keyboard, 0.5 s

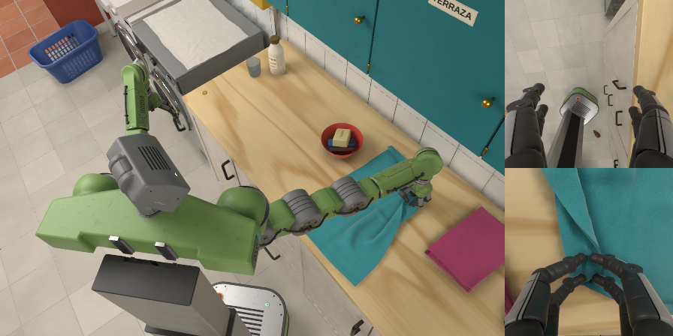R 418 1366 720, 0 100 0, -56 0 83, 4, tips 18 -11 145, 18 9 144, -18 12 145, -18 -13 145. L -551 1179 1057, 0 100 0, 90 0 44, 126, tips 18 74 147, 18 -74 147, -18 -74 147, -18 74 147. Camera 1395, -11 83 55, 99 14 0

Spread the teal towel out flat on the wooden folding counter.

R> d6 r18 s8 x4 thumb 0 1 0 index 0 -1 -1 middle 0 -1 0 ring 0 1 0
